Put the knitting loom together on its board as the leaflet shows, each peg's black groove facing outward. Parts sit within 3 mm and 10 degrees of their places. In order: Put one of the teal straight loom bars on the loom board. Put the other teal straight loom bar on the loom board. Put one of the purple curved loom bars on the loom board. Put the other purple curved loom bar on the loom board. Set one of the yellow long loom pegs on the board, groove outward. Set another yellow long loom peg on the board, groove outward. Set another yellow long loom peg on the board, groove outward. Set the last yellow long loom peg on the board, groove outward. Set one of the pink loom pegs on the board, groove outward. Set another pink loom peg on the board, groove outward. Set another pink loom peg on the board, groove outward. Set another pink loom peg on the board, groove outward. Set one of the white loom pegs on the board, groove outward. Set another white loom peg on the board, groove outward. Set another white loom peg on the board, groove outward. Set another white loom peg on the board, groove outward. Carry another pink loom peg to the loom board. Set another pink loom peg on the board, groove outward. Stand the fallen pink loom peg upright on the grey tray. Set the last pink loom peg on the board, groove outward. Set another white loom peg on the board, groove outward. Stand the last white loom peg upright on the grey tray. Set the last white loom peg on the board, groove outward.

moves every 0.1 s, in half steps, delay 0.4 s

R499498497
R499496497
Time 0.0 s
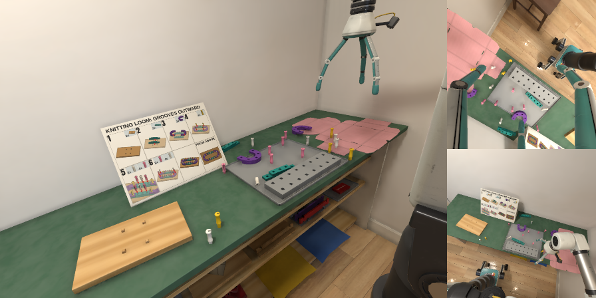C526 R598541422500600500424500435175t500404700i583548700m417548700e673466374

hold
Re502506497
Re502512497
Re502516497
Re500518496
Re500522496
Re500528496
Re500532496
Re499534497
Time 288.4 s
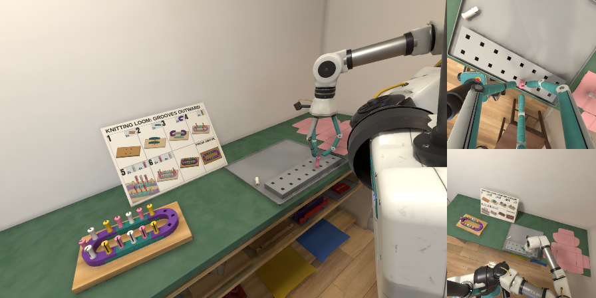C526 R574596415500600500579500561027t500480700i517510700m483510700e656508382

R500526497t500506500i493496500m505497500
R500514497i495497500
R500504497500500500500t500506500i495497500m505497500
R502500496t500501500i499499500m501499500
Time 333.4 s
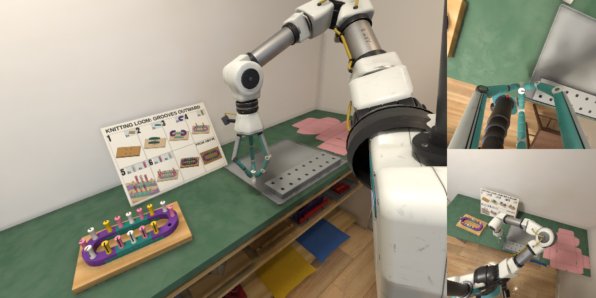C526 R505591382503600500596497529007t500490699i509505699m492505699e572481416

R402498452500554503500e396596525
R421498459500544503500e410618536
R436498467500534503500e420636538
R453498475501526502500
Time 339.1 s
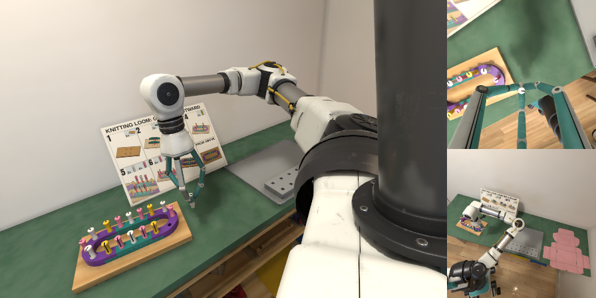C526 R463590362503600499587497451007t500490699i509505699m492506699e530525416

R474536488
hold
R500504497i490493495m511493495
hold
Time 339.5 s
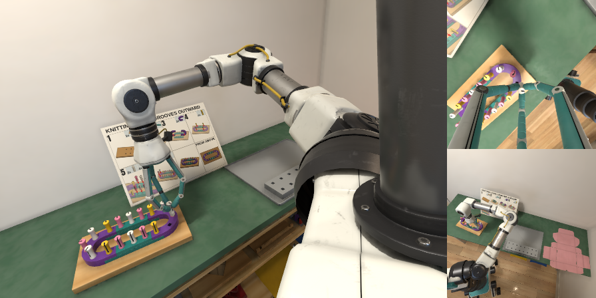C526 R448594355503600500564498423007t500489699i508506698m492505699e517513408

hold
hold
R503502497501498502500i490493496m510493495
R503506497501494504500
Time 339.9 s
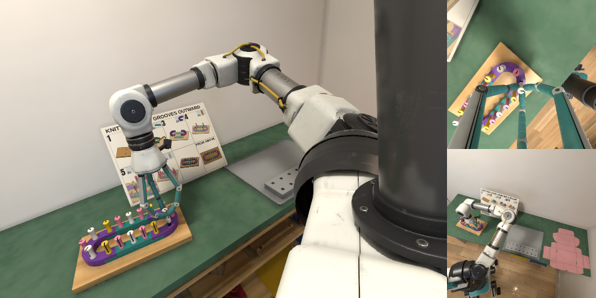C526 R447597355502600499561498421007t500488699i507506698m493506698e516513408

R505510496500490506500
R503512497
R502512496
R500512497t500508498i491492496m509492496
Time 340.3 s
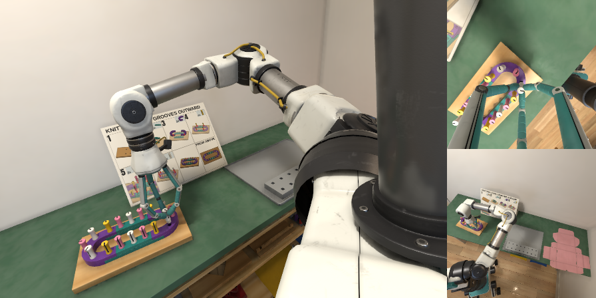C526 R447597355502600499562498422007t500488699i507505698m493505698e516513408

R500510497
R500510497
R500510497
hold
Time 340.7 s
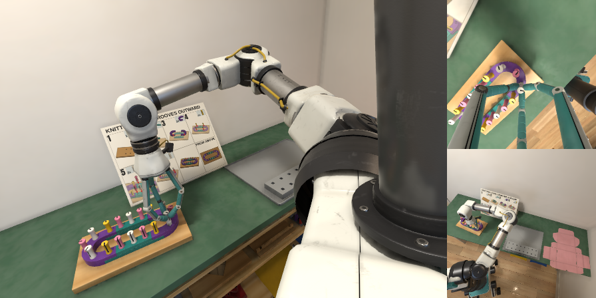C526 R447600355500600499565499424007t500488699i507505698m493505698e517514409

hold
hold
Rt500506498i494495498m506496498
Rt500501500i499499500m501499500
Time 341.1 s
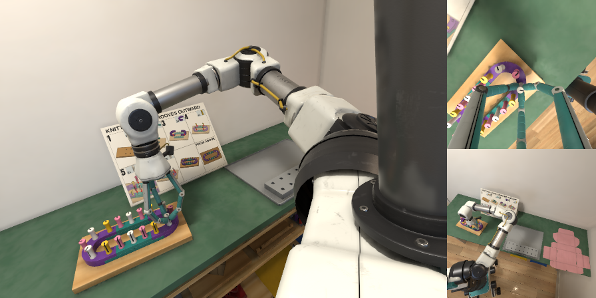C526 R447602355500600499565499424007t500487699i507505698m493504698e517515409

Rt500499500i501500500m499500500
Rt500498500i501500500m499500500
Rt500498500i502501500m498501500
Rt500498500i502501500m498501500
Rt500497500i503501500m497501500
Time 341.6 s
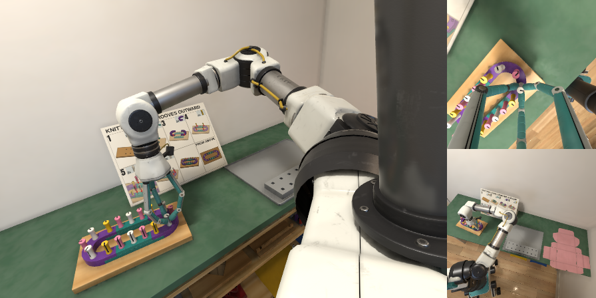C526 R447602355500600499565499424009t500487700i508505698m492505699e517515409

Rt500498500i503502500m497502500
Ri503502501m497502501
Ri503502501m497502501
R500490497
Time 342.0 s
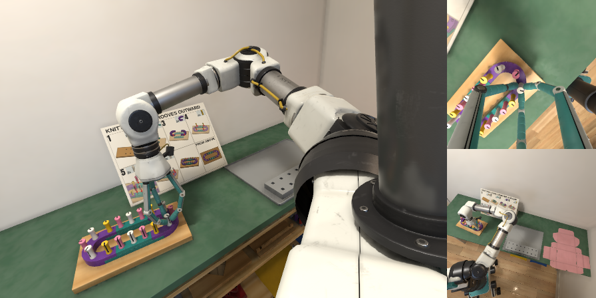C526 R447602355500600499565499424014t500484700i510506698m490506699e517515409

R500466497502498499500
R499436498502488499500e509484498
R494404502501462502500e510478494
R490390506500434500500t500497500i504502500m497502500e509480495
